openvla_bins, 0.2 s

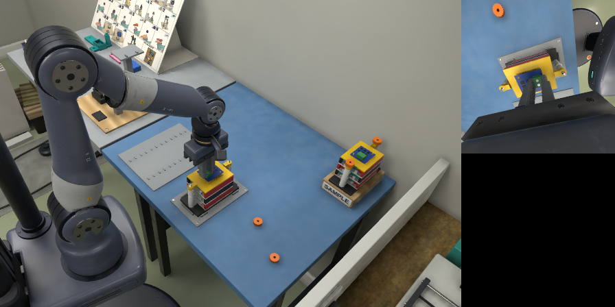R -65 48 1041, -4 71 70, -73 45 -51, 15. Base. Camera 878, 4 -72 -70

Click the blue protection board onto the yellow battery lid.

128 132 132 126 130 129 1 128 128 128
